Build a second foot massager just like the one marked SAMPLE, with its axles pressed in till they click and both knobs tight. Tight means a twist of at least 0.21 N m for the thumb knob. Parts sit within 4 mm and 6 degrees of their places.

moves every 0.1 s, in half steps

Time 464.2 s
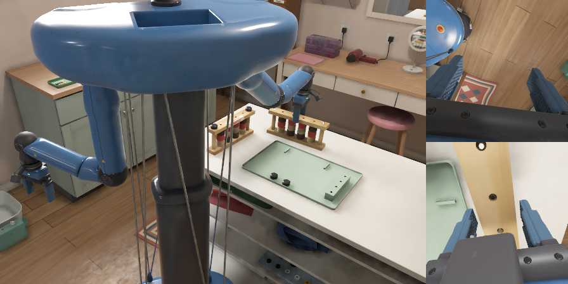C532 R606716655501600500557500582064e559656591 L343730524499600500409499542094e418689505

R500478500
R498472498
R496476492
R491482486
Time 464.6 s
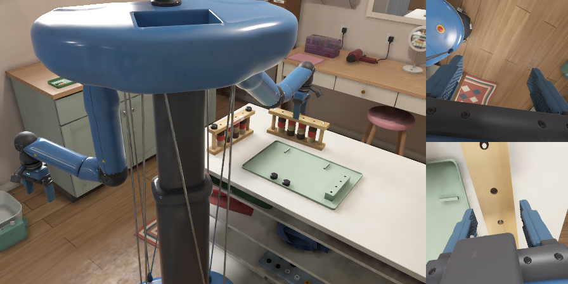C532 R606711655501600500557500582064e558657591 L343730524499600500409499542094e418689505

R483492473
R476500461
R470504449498502500500
R469506439498506500500
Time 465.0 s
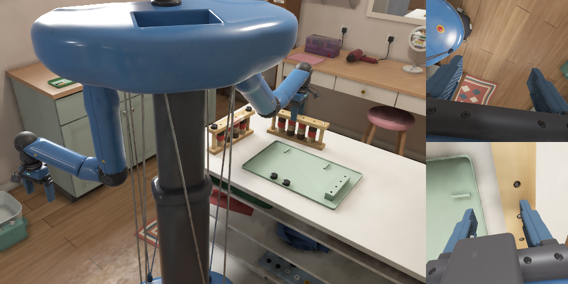C532 R601710647501600499557500582064e553665584 L343730524499600500409499542094e418689505

R471510439500510500500
R473516443500516502500
R478522445500522502500
R486526445500526500500
